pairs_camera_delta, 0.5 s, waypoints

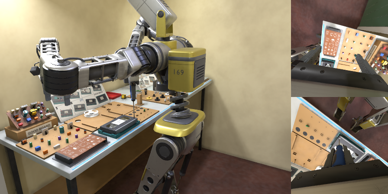R -67 -5 1166, 3 95 30, 27 28 -92, 25. L -350 12 870, 2 95 30, -84 -14 52, 110. Base. Camera 1304, -2 -95 -30

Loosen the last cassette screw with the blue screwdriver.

R: position x=+0 y=+7 z=+4 rotation rx=-1.2 ry=-41.4 rz=-12.9 grip=-25 | L: position x=-1 y=+0 z=+0 rotation rx=-0.1 ry=+0.1 rz=-0.2 | base forward=+0 left=+0 turn_left=+0.0
